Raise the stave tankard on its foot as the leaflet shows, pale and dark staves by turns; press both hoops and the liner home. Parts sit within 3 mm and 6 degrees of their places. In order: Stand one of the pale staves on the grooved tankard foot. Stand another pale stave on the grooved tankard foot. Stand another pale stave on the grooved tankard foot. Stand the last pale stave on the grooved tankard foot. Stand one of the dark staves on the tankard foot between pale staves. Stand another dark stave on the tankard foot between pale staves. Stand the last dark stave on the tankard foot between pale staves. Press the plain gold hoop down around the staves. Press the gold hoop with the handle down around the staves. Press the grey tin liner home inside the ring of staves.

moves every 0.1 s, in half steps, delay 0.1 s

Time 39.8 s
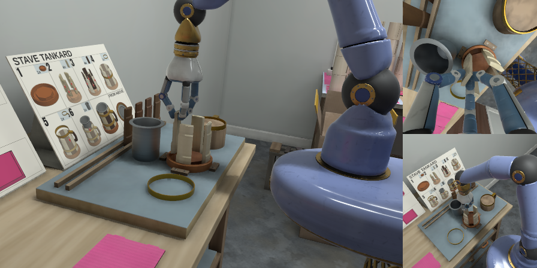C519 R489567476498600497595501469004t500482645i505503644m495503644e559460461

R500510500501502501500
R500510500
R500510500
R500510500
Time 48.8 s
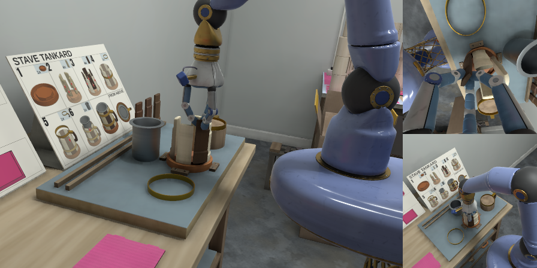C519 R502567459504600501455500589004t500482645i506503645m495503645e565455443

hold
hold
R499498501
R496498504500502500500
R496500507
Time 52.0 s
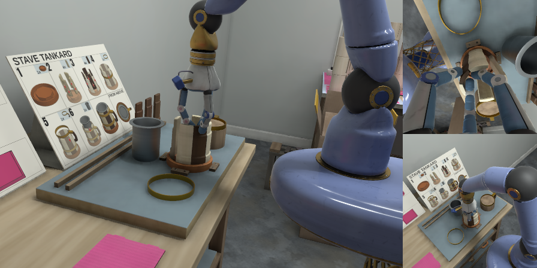C519 R500569462504600501457501590016t500475646i510506647m490506647e561456443

R488438513500492500500
R471450525500486500500
R451474547500476500500
R433494566500468500500
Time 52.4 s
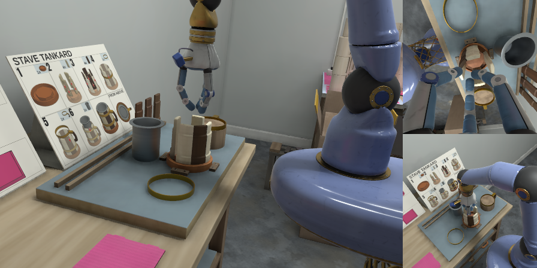C519 R498557465504600501452500588016t500475646i510506647m490506647e565455444

R421502579500462500500
R415498582501458501500
R417498584500458503500
R415500585502456504500
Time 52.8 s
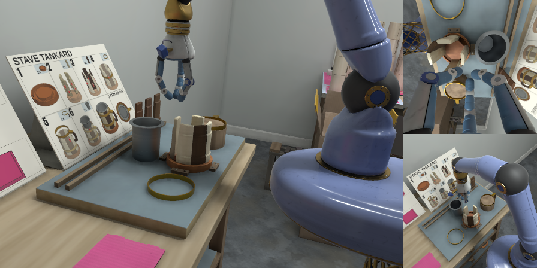C519 R483556480504600502430501572016t500475646i510506647m490506647e550462450

R416508588502456504500
R416516588503458503500
R425534581503464503500
R440548564500470503500
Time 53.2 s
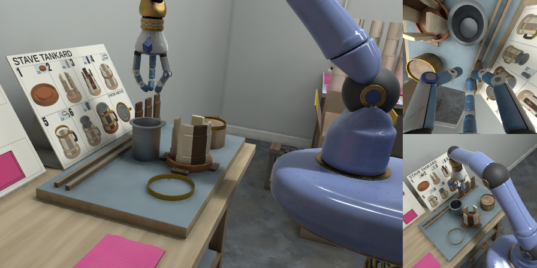C519 R466557499502600503411500546016t500475646i510506647m490506647e533476462

R465544541500482503500
R482532519502490504500
R495518506503496503500
R497508500
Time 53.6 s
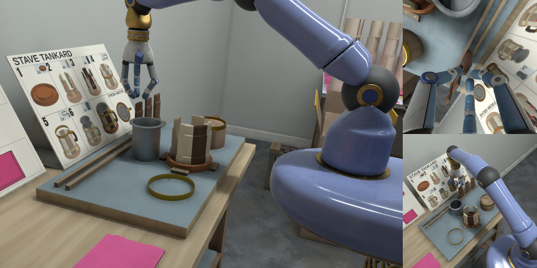C519 R458566508501600503405500532016t500475646i510506647m490506647e526489470

hold
hold
hold
R503518497
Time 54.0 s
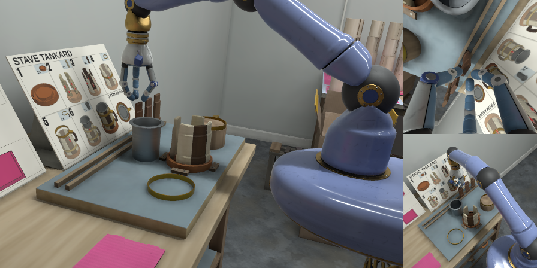C519 R457567508500600504405499532016t500475646i510506647m490506647e525489470

R504534493
R503534494e494504492
R501522499
R500512500
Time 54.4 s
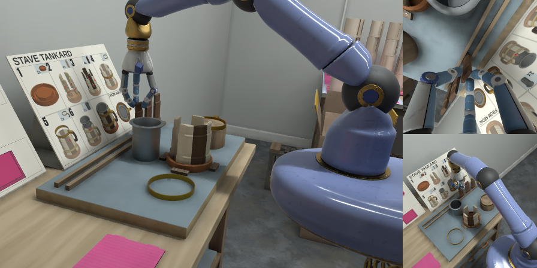C519 R458572508500600504405499532016t500475646i510506647m490506647e525490469

hold
hold
hold
Rt500505500
Rt500511500
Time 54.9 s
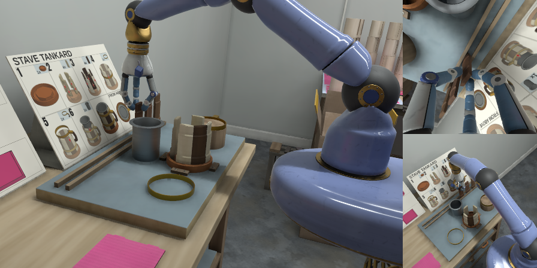C519 R458574508500600504405499532015t500476646i510506647m490506647e524490469

Rt500512500
R500498500t500501499i495497498m505497498
R500494500t500505496i486491492m514491492
R499488499t500512491i479486485m521486485
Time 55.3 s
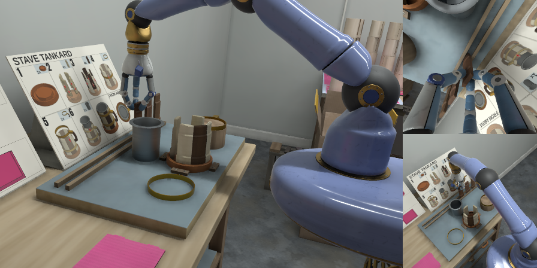C519 R458573508500600504405499532009t500482647i508506646m492506646e524490469

R501470499500498500500t500517491i480487485m520487485
R507448498i480488484m520488484
R519424491500492500500t500517491i479488484m521488484
R535408480500486500500
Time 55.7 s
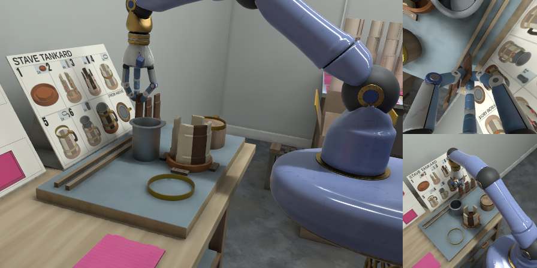C519 R459565507500600504405499531004t500482646i505503645m495503645e526488469

R554400465499478499500
R571400456499470499500
R583408449500464497500
R593420444500462497500
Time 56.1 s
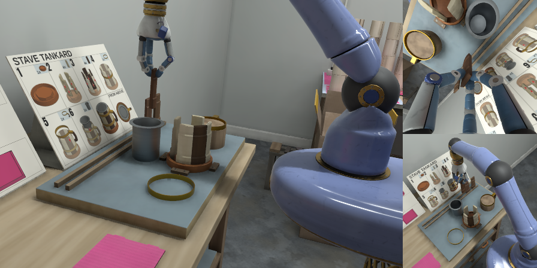C519 R471545500499600504401498513004t500482646i505503645m495503645e538473463

R593444441500460497500
R588470440498460496500
R581488442498460496500
R577496443498462496500
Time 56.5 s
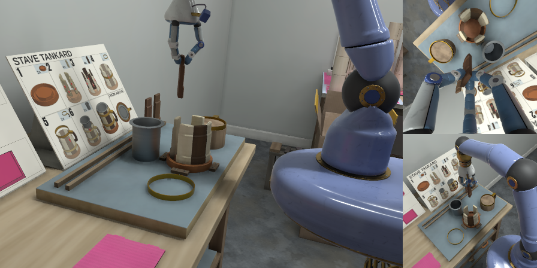C519 R491535488498600504401499484004t500482646i505503645m495503645e558458454

R577498446500464497500
R573502453500468497500
R555514464498476496500
R534530475498484496500
